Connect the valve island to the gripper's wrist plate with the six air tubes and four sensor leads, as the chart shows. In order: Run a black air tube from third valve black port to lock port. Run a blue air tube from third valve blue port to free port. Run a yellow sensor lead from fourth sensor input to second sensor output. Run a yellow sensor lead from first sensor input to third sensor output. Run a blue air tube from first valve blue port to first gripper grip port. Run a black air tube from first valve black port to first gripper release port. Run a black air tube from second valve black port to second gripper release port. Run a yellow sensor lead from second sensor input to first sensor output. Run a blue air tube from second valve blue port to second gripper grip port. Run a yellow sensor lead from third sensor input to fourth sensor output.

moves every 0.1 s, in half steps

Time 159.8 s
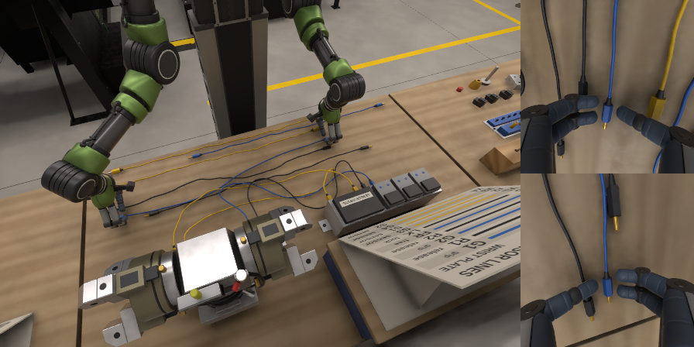C557 R396673326506598479528478407021t500480629i512519631m488519630e433590396 L560673402507598480469521593022t500520629i512481631m488481631e532587474

R501516498t500504500i500496500m500496500 L502518501t500496500i500505499m500505499
R502510501t500505500i500495500m500495500 L502512501
Ri500495500 Lt500497502i500505500m500506500
R503508499t500503501i500495500m500495500 L501508496t500497502i500505500m500505500
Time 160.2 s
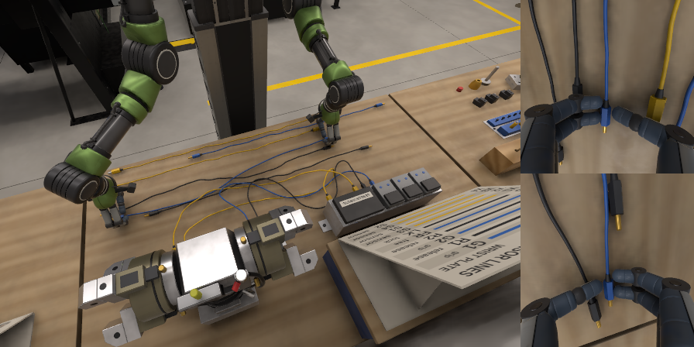C557 R395674326506598479528478406011t500486628i512514631m488514630e432590395 L559674403506598480472521594011t500514627i512486631m488486631e533587473

Rt500503502i500495500m500495500 Lt500498502i500505500m500505500
Rt500503502i500495500m500495500 Lt500498502i500505500m500500499
Rt500497502i500495500m500501500 Lt500503502i500505500m500499500
Rt500500501i500498499m500498499 Lt500500501i500502499m500503499
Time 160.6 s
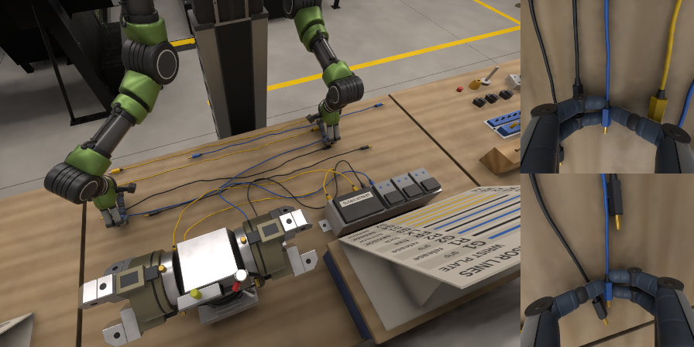C557 R395674326506598479528478407006t500488628i512510631m488513631e432590395 L559674402506598480472521594007t500512627i512490631m488487631e533587473

Rt500502499i500497498m500496498 Lt500499500i500502498
R502504501 L501504498m500504499
R502500501 L501502498
R502496501 L501498498
